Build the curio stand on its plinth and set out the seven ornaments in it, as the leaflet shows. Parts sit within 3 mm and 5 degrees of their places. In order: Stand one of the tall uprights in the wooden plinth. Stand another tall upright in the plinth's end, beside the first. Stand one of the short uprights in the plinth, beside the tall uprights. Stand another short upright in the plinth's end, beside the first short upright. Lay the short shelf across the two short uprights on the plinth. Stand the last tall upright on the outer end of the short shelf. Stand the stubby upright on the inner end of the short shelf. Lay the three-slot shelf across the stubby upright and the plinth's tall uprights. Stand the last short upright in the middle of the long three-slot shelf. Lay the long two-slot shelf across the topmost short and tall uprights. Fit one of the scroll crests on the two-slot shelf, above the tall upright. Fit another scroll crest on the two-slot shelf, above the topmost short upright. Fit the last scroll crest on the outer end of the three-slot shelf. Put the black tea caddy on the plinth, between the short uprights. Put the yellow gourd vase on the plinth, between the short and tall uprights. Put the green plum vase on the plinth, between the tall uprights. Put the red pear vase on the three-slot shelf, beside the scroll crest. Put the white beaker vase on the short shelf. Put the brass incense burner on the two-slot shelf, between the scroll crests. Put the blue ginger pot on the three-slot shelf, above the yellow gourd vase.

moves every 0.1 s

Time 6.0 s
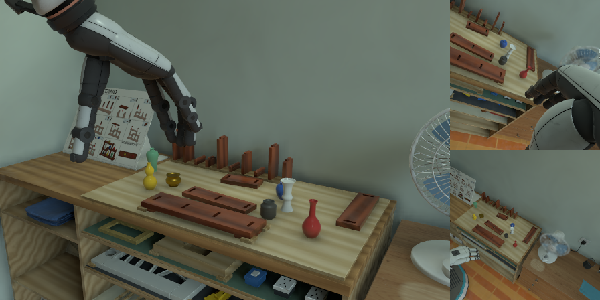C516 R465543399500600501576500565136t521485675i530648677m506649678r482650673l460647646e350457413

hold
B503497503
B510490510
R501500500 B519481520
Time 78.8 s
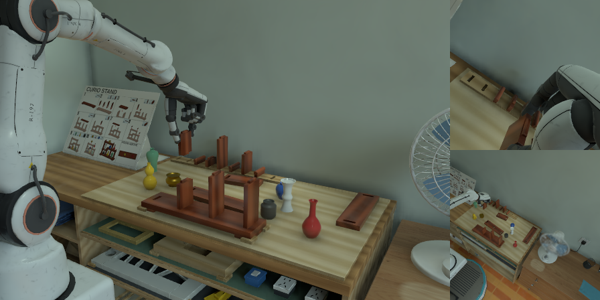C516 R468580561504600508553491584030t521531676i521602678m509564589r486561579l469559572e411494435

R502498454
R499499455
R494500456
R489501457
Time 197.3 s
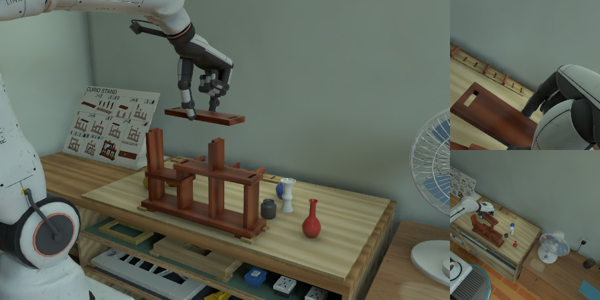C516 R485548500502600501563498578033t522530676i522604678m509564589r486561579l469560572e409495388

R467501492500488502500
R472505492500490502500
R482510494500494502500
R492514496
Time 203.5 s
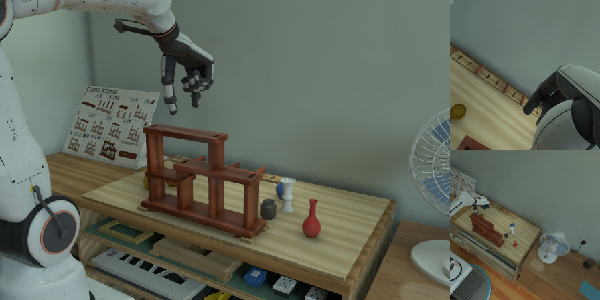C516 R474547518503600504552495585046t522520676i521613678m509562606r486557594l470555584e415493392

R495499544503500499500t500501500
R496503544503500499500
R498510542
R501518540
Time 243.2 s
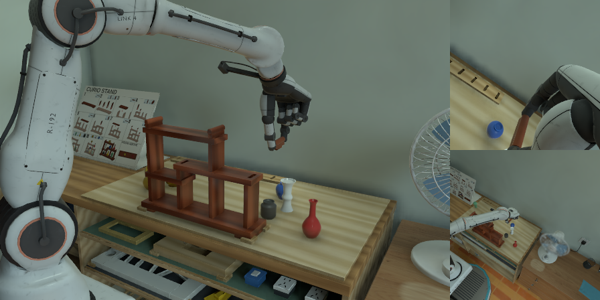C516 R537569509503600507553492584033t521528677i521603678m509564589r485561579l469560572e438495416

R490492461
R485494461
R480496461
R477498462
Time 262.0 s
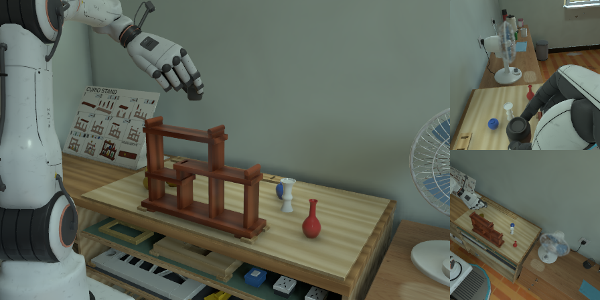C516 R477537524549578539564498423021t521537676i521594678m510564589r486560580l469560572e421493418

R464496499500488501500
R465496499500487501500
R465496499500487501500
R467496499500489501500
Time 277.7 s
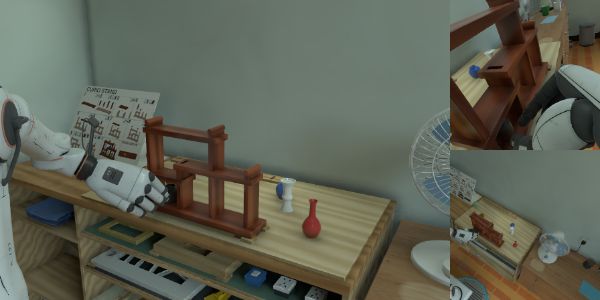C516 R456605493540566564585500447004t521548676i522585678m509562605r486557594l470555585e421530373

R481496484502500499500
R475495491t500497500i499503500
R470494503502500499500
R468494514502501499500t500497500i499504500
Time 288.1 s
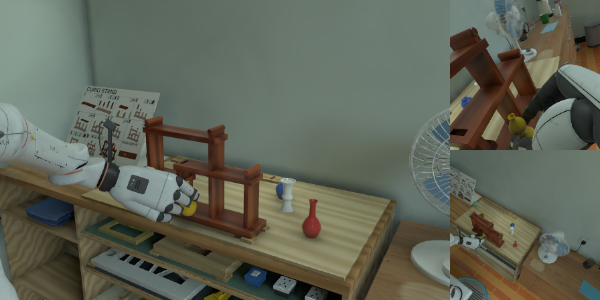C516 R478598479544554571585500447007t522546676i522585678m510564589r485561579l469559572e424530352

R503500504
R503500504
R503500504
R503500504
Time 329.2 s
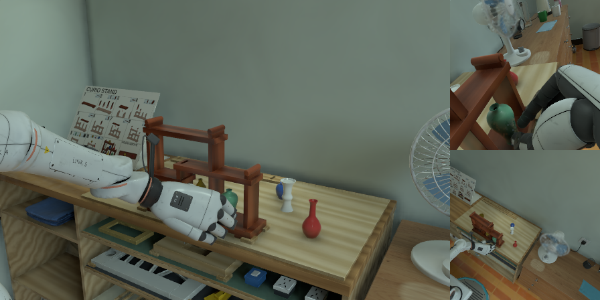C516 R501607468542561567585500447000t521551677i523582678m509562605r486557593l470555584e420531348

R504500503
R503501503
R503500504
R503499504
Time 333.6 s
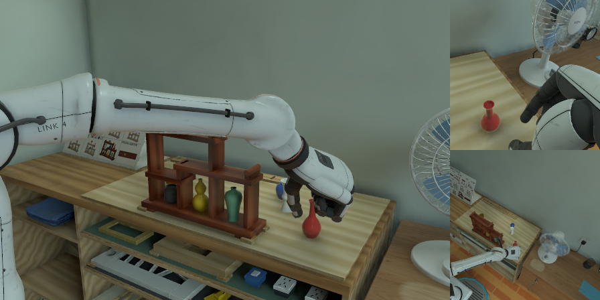C516 R549593447494590544599501512018t521538676i521593678m509562606r486557593l470555584e427530363

R518508525500493499500
R513507523501494499500
R509506518501495499500i500502500
R506505513501497499500
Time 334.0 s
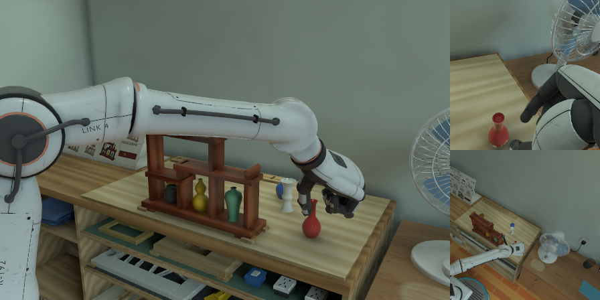C516 R555595455490590543598500521018t521538676i521594678m509562605r486557593l470555584e438531369

R503504508501498500500
R500501504
hold
hold
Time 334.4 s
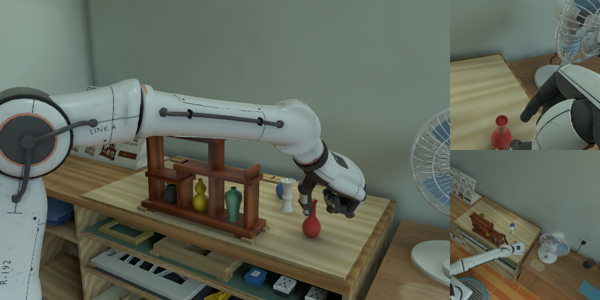C516 R555596457490590543597500522019t521538676i521595678m509562605r486557593l470555584e440532370

R499500500
hold
R500501501
R500502503
R499503506
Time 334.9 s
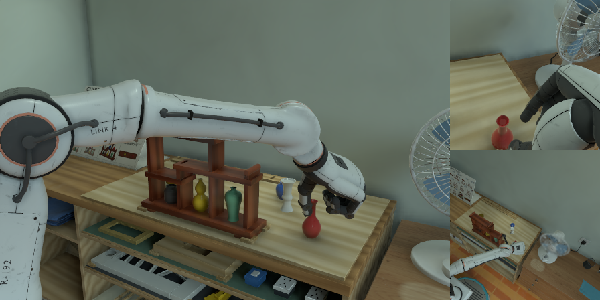C516 R555597458490590543597500522019t521538676i521595678m509562605r486557593l470555584e441532370

R498504509500500499500
R498505511
R497504513t501502500i500499500
R497502512t501503500i500497500
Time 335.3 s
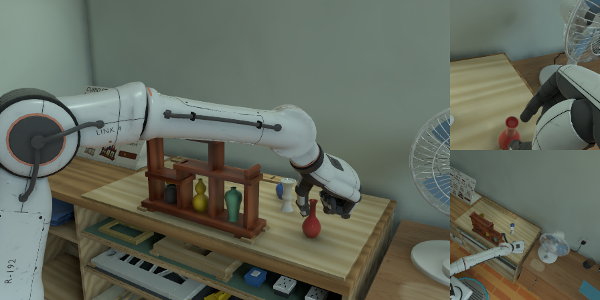C516 R555599463490590543597500523018t521539676i521595678m509562605r486557593l470555584e442532372

R497501510t500503500
R498501507t500499500i500501500
R498500504t500504499i500497499m500500499r500500499l500500499
R499499501t500501500i500499500m499500500r500500501l501500500
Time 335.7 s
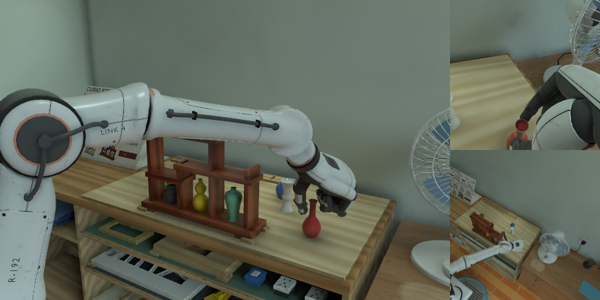C516 R554600466490590543597500522015t521541676i522593677m509562605r486557593l470555584e442532373

Rt500502500i500498500r499500500
Rt501506499i501494499m500500497r500500497l500501498
Rt501512497i502488497m500500495r500500496l501500496
Rt499498501i499502501m500500501r500500501l500500501
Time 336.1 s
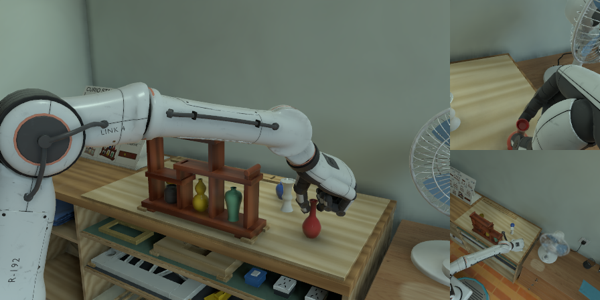C516 R554600466490590543597500522001t522550674i523584676m509562601r486557590l470556581e442532373

Rt499500500i499500500m500500502r500500501l500500501
Rt499492502i498506502m500500503r500500503l500500503
R499498499m500500502
hold
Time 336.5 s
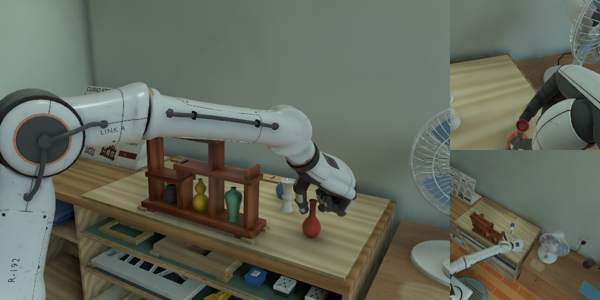C516 R554599466490590543597500522012t521543676i522591678m509561605r486557594l470556585e442532373

R499499499
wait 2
R499499499t500502500i500498500
R498499498t501506499i501494499m500500498r500500498l500500498
Rt500505500i500495500m500501500r499500500l500499500
Rt500504500i500495500r500500501l500500501
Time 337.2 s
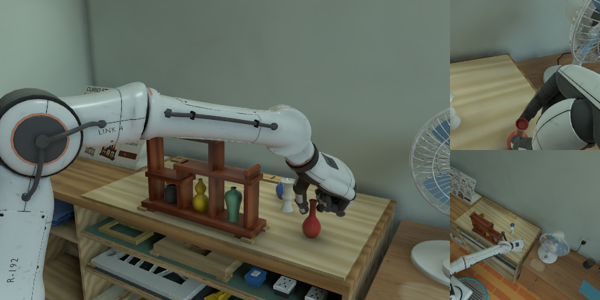C516 R554599466490590543597500522006t522546676i522587678m509562604r486557593l470555584e442532372

Rt500502500i500496500m500500501r500500501l500500501
Rt500503500i501495500
Rt500504500i501495500
Ri501495500
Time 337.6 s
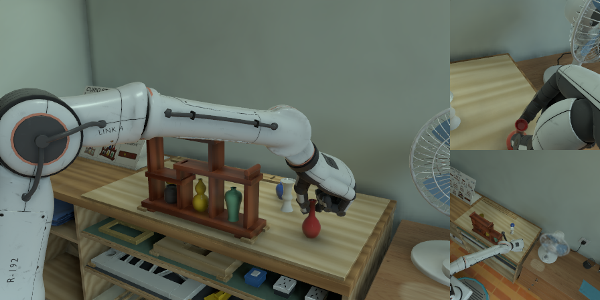C516 R554599466490590543597500522002t522549677i523582679m509562605r486557594l469555585e442532372

Rt500501499i500497499
Rt501506498i501493497m500500497r500500497l501500498
Rt501511497i502489496m500499495r500500496l501501496
Rt501512496r500500496
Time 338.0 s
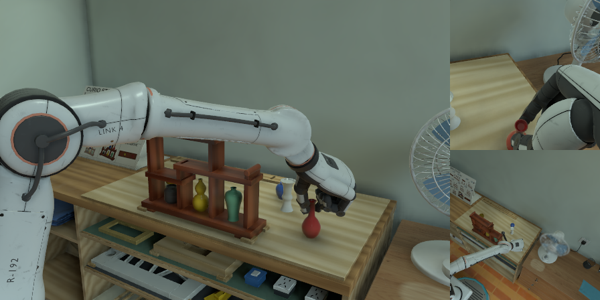C516 R554599466490590543597500522000t522549676i523580678m509562603r486557591l470556583e442532372

Rt501512497i502489497m500500495r500500496l501501496
Rm500500495r500500496l501501497
Ri501488496r500501496l501501497
Rm500500496r500501496l500501497
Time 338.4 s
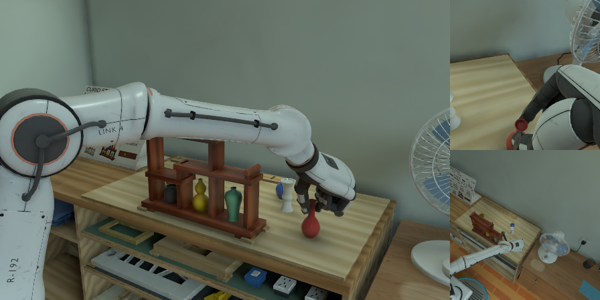C516 R554599466490590543597500522000t522550676i523581678m509561597r486557587l470557578e442532372

Rm500500496r500501496l500501497
R499495499
R499490499m500500496r499501496l500501497
R499482499
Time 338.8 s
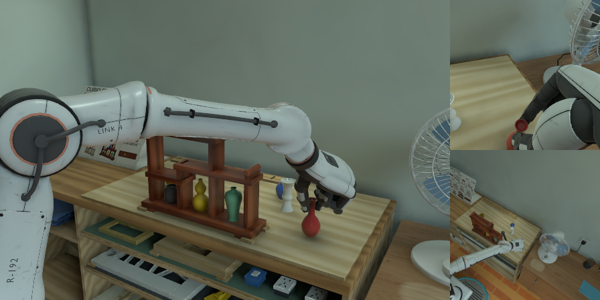C516 R554598466490590543597500522000t521550676i523580678m509562593r486558582l470558575e441532372

R499477500499501500500m500501497r499501497l500501498
R497470499499500500500m500502498r500502498
R495466498500499500500
R494465498500498500500
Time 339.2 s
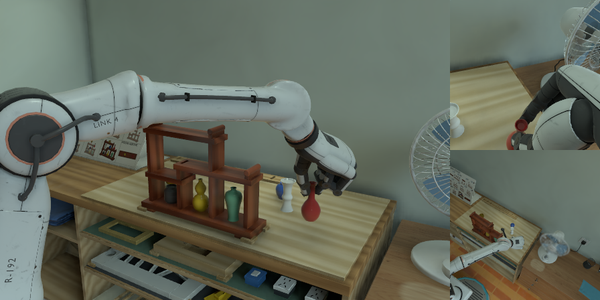C516 R553586465491590543597500522001t521550676i523580678m509564589r486560580l469559573e440532371

R493466500500497500500
R491466501500496500500
R489465500500496500500
R489466499500496500500
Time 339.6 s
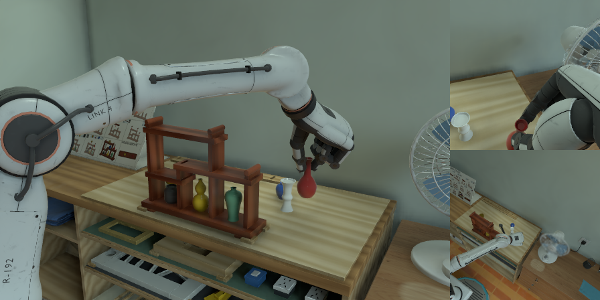C516 R549572466489590542596499527001t521550676i523580678m509564589r486560579l469559573e439532371

R489467499500496501500
R489468500500496501500
R488468500500496500500
R485471501500496500500
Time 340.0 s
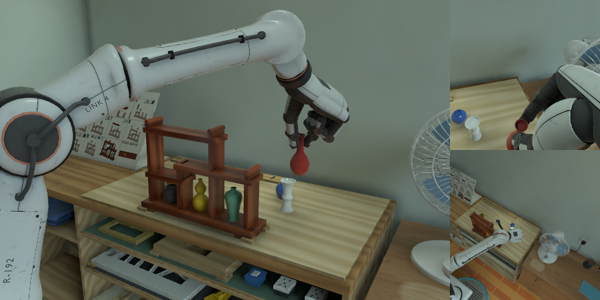C516 R544558466487590541595499532001t521550676i523580678m509564589r486560579l469559573e440532371

R482476503500496501500
R478483506500496501500
R474489507501497500500
R471495507501498500500
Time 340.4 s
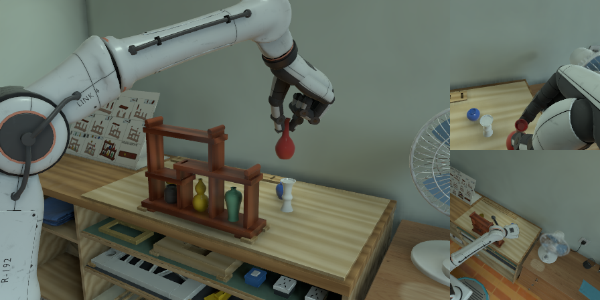C516 R535550468484590541593500537001t521550676i523580678m509564589r486560579l469559573e437531370

R468497508500497500500
R467499509500497501500
R467499509500497501500
R467500509500497500500
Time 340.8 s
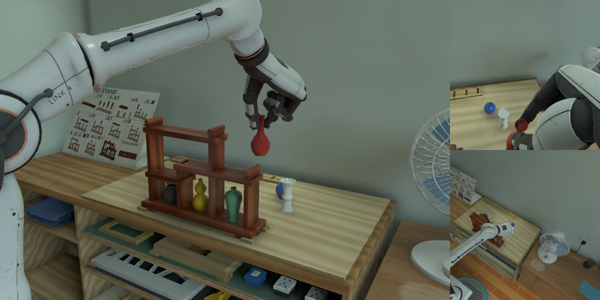C516 R521550472483590541592500540001t521550676i523580678m509564589r486560579l469559573e430530366

R468501509500497500500
R472505508
R479511506500498501500
R488516503
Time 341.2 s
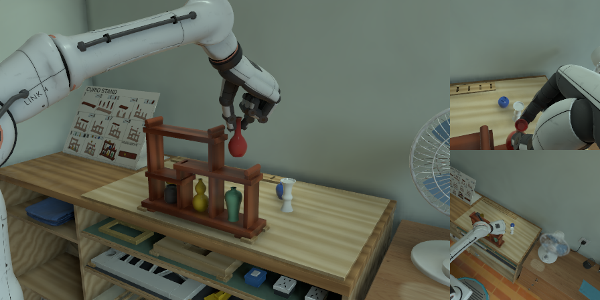C516 R509552475482590540590499543001t521550676i523580678m509564589r486560579l469559573e424530362

R494519501
R497515500
R499509499
R500504499
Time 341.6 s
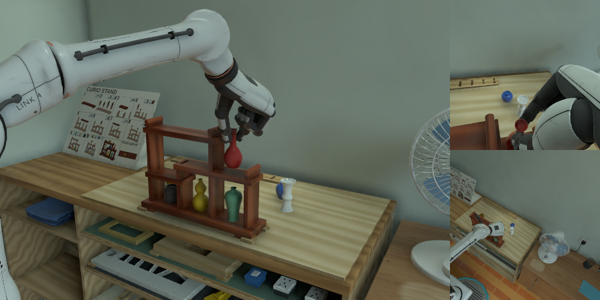C516 R507559476481590540590500543001t521550676i523580678m509564589r486560579l469559573e423530360

hold
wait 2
R500500499
R500501499
R501502500
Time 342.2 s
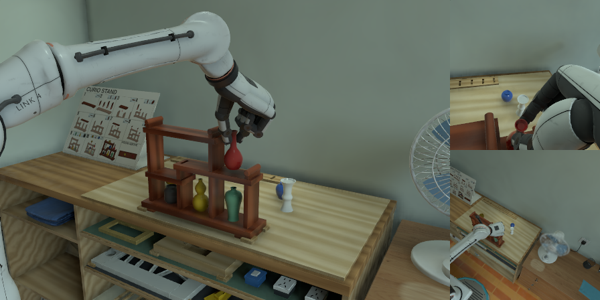C516 R507560476481590540590500543001t521550676i523580678m509564589r486560579l469559573e423530360

R501503500
R501503500
R500502500
R500501500
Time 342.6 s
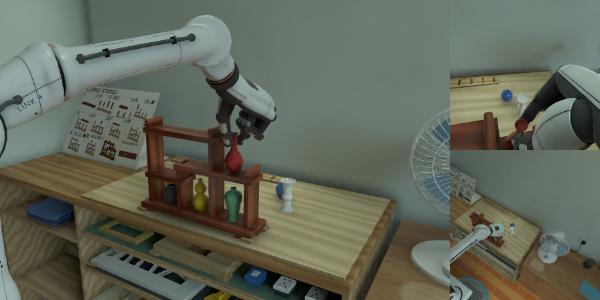C516 R508561476481590540590500543001t521550676i523580678m509564589r486560579l469559573e423530360

R500501499
Rt502512496i502489496r499501500
R500500499
R500500500
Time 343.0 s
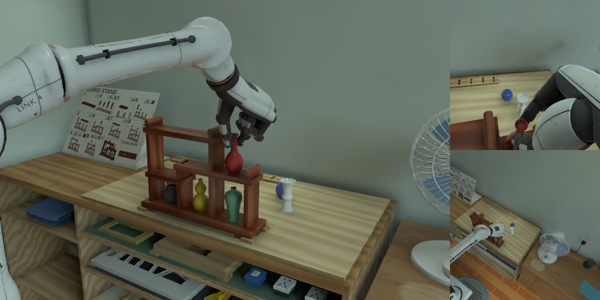C516 R508562476481590540590500543001t522550676i523581678m509564589r485561580l469559573e423530360

R500501500
hold
R500500499
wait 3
R500500499
hold
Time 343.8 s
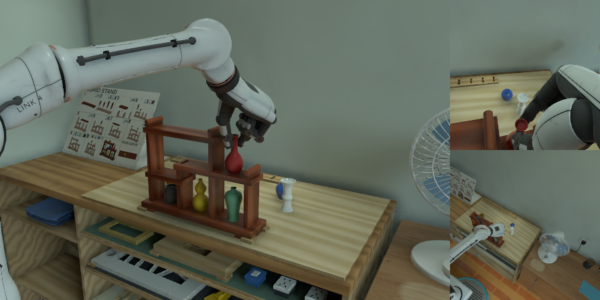C516 R508563476481590540590500543001t522550676i523580678m509564589r485561580l469559573e423530360

R499500499
R499501499
hold
R500499499
hold
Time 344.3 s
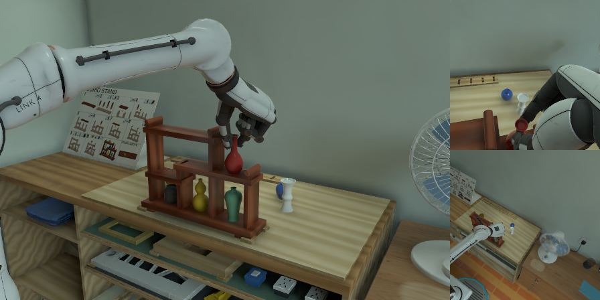C516 R508563476481590540590500543001t522550676i523581678m509564589r485561580l469559573e422530360

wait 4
Rt501506498i501494498
Rt500501500i500499500
Rt500499500i500501500
Rt500499500i500502500
R500500500t500498500i500502500
Rt500498500i499503500
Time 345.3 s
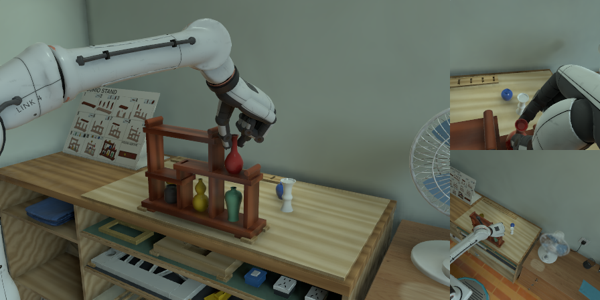C516 R508563476481590540590500543004t521548676i523583678m509564589r485561580l469559573e423530360

Rt500492500i498509500m500500503r500498503l500499502
Rt500492500i499509500m500500506r500499505l501497507
Rt500495500i499507500m500499506r501496507l500498505
Rt500498500m499498510r500498509l502497505
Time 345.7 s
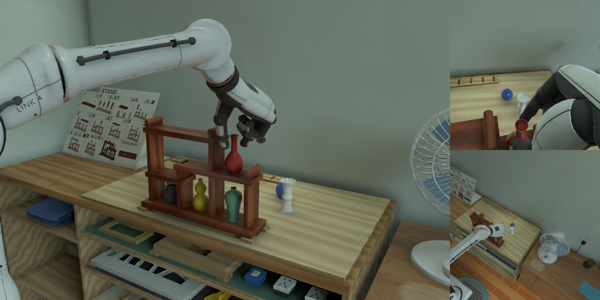C516 R508563476481590540590500543016t521540676i522592678m509563595r486557586l469557578e423530360

Rm499500506l501498504
Rm499502505r500501505l501498504
Rm500500503r500500503
Rm500499505r500500502l500500502
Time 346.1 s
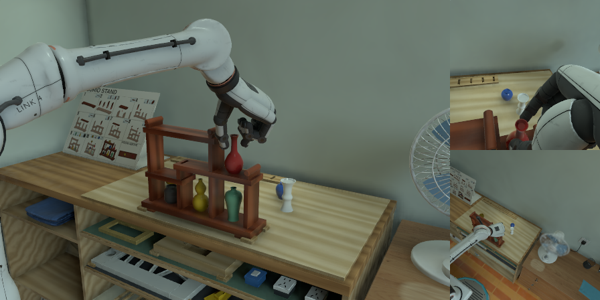C516 R508563476481590540590500543017t521540676i522593678m509562602r486557593l470554583e423530360

Rl500501502
hold
hold
R502498495
R504497490
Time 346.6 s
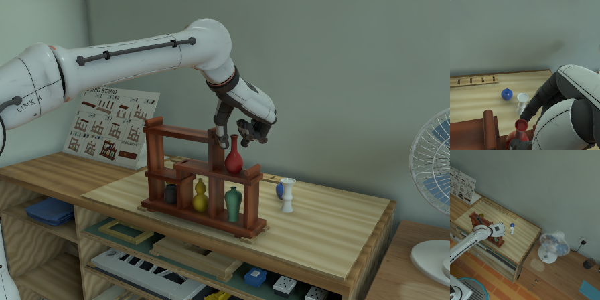C516 R508562476481590540590500543016t521540676i522593678m509562605r486557594l470555585e422530360

R507495485
R511493482
R518494481502500501500
R526497483504500502500
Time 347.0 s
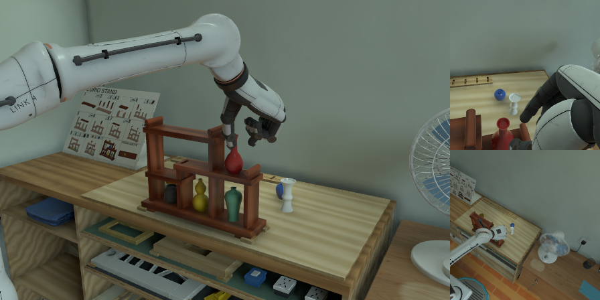C516 R513560469481589541590500543016t521540676i522593678m509562605r486557594l470555585e422530359

R533500488507500503500
R535501492508500504500
R537503493508500504500
R536503493509501504500t500497501i500503500
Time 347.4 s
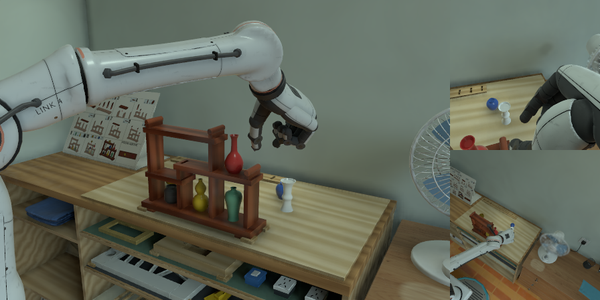C516 R528560465475583550590500544016t521540676i522593678m509562605r486557594l470555585e429530364

R532506497509501504500t500495501i500505500
R530511500509501503500t500496500
R525518505510501504500
R520523508510502504500
